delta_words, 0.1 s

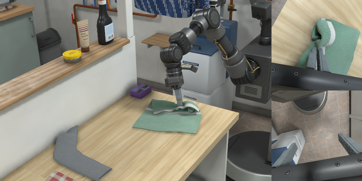R 425 673 2235, 0 100 0, -57 0 -82, 110. L 153 838 1557, 15 94 -31, -24 -27 -93, 5. Camera 879, -2 44 90, 100 4 0

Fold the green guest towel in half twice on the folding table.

R right 0 L down 1 tipaway 0 close 5
